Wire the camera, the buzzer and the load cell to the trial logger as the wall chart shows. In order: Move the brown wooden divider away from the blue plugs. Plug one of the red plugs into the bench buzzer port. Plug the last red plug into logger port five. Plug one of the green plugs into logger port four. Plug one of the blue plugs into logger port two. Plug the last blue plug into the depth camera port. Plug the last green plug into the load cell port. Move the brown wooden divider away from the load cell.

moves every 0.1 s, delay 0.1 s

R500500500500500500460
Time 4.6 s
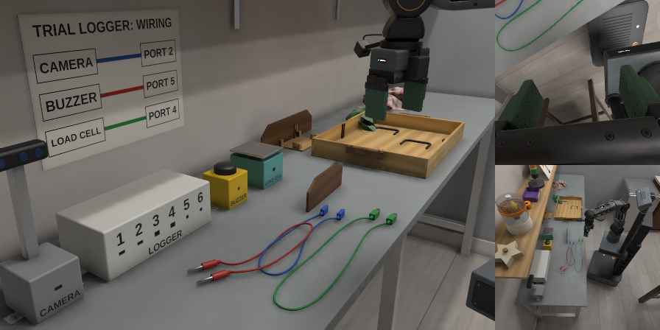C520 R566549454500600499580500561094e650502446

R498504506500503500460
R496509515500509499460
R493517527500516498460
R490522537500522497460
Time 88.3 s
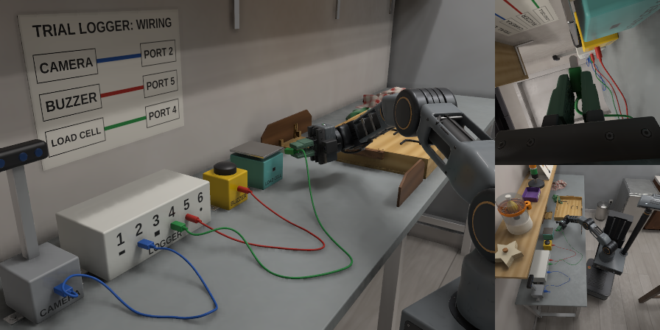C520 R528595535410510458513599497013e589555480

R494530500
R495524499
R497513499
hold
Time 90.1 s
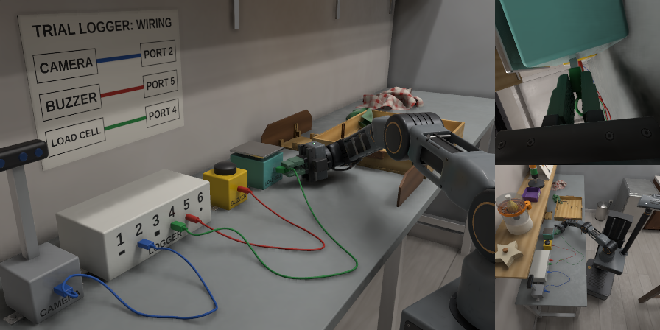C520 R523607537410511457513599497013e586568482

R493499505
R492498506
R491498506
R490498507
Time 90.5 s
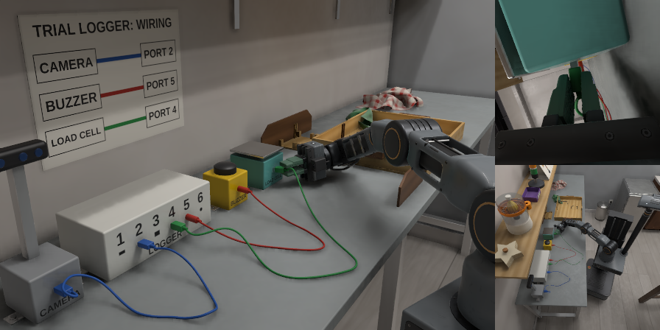C520 R523607538411510456513599496013e585572483

R499500501500501500500
hold
hold
R499500500501501500500
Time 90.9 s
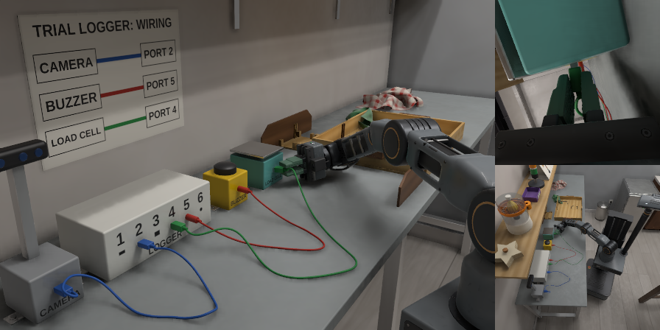C520 R522608538411510456513599496013e585571483

hold
hold
R498498500
R497498501501501500500
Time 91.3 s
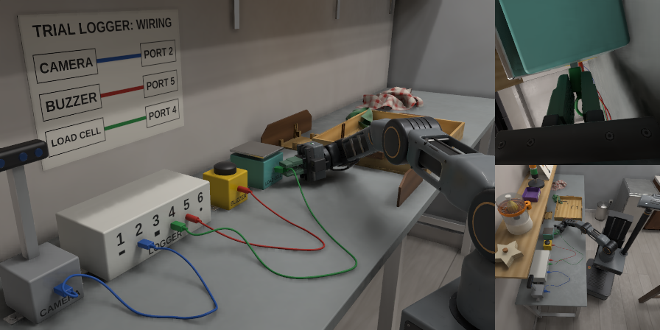C520 R522608538410510457513599497013e585571483

R496498502
R494498503
R493498504
R492498505
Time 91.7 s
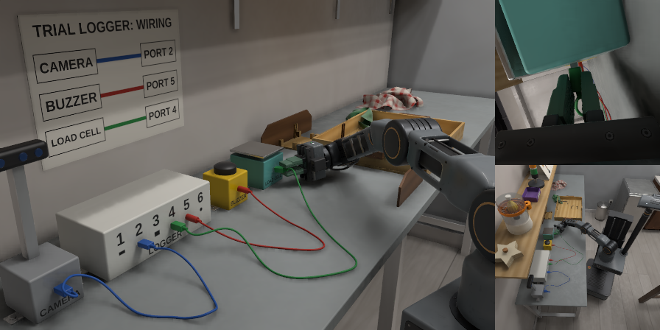C520 R522608538411511456513599497013e585571483

R491498505
hold
R491498505
hold
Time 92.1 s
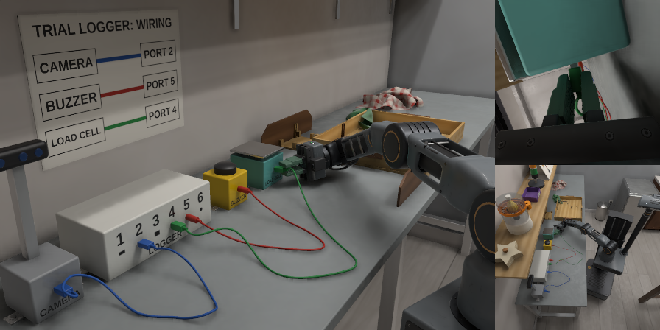C520 R522608538411511455513599497013e585573483

hold
R494498503
R496498501
R499498500
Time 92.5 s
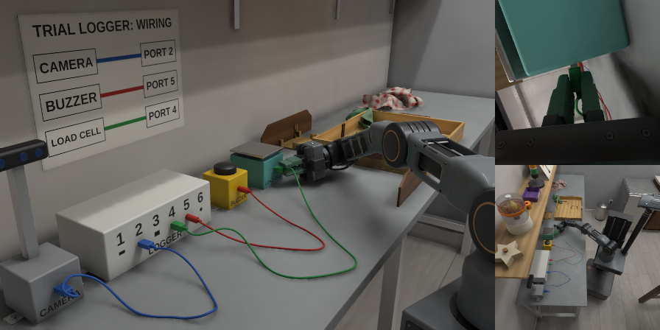C520 R522608538411510456513599497013e585573483

R501498498
hold
R501498498
hold
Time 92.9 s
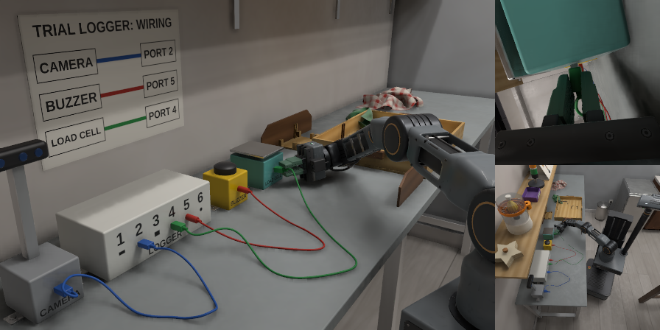C520 R522608538410510458513599497013e585569482

hold
R501498499
R500499500500499501500
R498499501501499501500
R497499502
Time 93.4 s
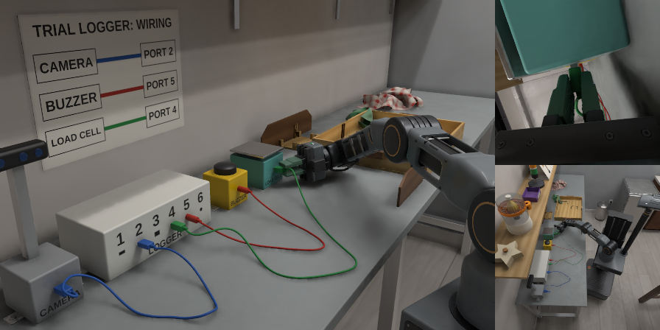C520 R522608538410509458512599497013e585570482

R495499503
R493499503
R492499504
R491499505
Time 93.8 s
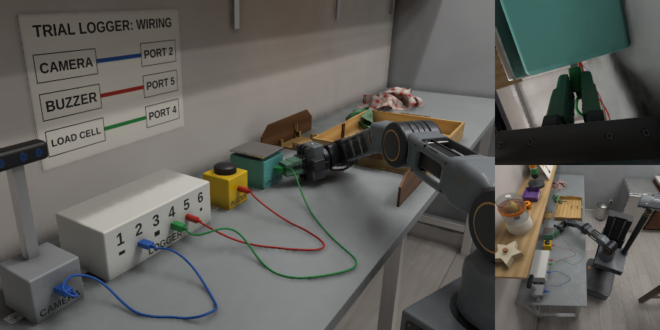C520 R522608538411510456512599498013e585573483

R489499506
R488499507
R488498507
hold
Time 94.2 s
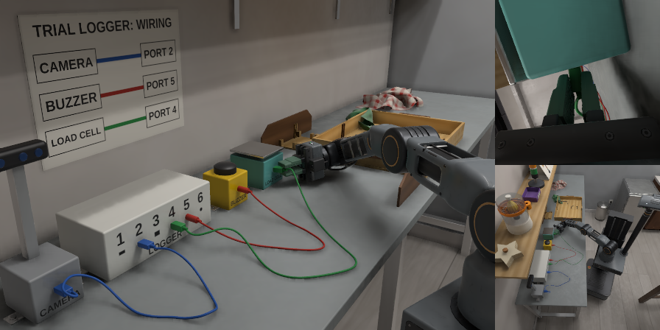C520 R522608539411510455512599498013e585576483

hold
R493498504
R496499502
R499499500
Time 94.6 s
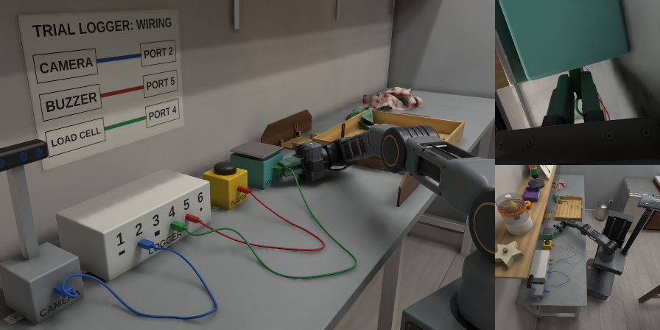C520 R521608539411510455512599498013e585575483

R502498498
R502498497
R503498498
hold
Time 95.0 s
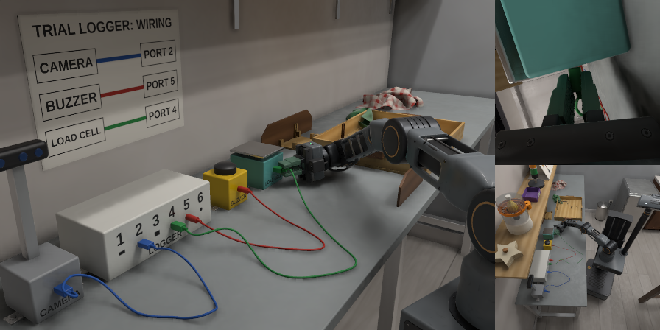C520 R521608538410510458512599498013e585570482

hold
R501499499500500500500
hold
hold
hold
